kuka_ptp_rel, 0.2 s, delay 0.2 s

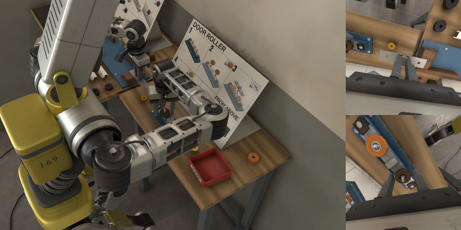R joints 84 3 -96 90 -96 84 -157, 378 69 45, 0 0 -100, -90 43 0, 47. L joints 74 62 -74 121 84 -96 56, 372 244 97, 0 0 -100, 4 100 0, 11. Torso joints 345. Base. Camera -83 -646 970, 38 55 -74, 83 -56 1

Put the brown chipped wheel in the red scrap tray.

R: PTP_REL {A1 -0.02, A2 -0.03, A3 -0.04, A4 -0.06, A5 0.00, A6 -0.02, A7 -0.03}
R: GRIP(32.3)
L: GRIP(0.0)
